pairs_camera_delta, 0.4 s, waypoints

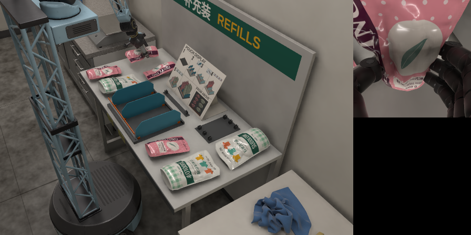R -229 -476 2376, 30 41 86, -40 -77 50, 60, tips 0 -50 176, 30 32 179, 0 34 179, -30 31 178. Camera 1301, 0 -75 -66

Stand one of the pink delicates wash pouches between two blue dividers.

position x=-4 y=-17 z=-22 rotation rx=-3.3 ry=+13.0 rz=+30.3 grip=-12 thumb thumb_x=+0 thumb_y=+6 thumb_z=-1 index index_x=+0 index_y=-2 index_z=-1 middle middle_x=+0 middle_y=-3 middle_z=-1 ring ring_x=+0 ring_y=-3 ring_z=-1
